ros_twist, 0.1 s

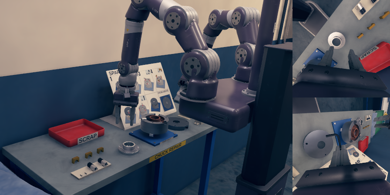R 389 -162 144, -2 70 -71, -1 71 70, 5. L 360 227 133, 0 1 -100, 81 59 1, 48. Base. Camera -486 1050 616, 64 -71 -30, -73 -68 7

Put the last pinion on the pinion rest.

right_twist: {linear: {x: 0.000, y: 0.000, z: 0.000}, angular: {x: 0.00, y: 0.00, z: 0.00}}
right_gripper: {position: 0.000}
left_twist: {linear: {x: 0.045, y: -0.192, z: 0.008}, angular: {x: 0.00, y: 0.01, z: 0.53}}
left_gripper: {position: 0.048}
cmd_vel: {linear: {x: 0.000, y: 0.000}, angular: {z: 0.00}}
